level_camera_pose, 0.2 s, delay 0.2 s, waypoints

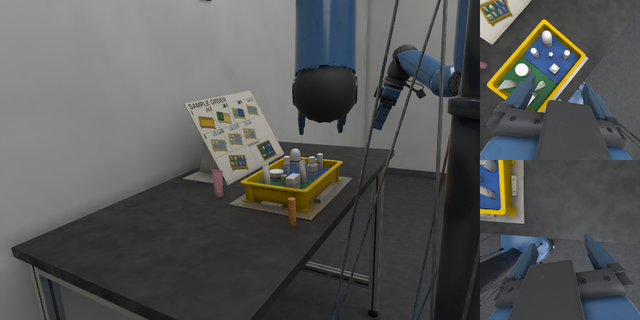R 450 229 1215, -32 94 10, 32 0 95, 94. L 210 189 985, 2 86 50, 100 0 -5, 94. Base. Camera 1167, -2 26 96, 100 6 0
R613557554468594510532500595094 L552547496502586550600500495094 B500500500

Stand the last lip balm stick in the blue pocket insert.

R612557554467594511532500595094 L552547496501587550600501496094
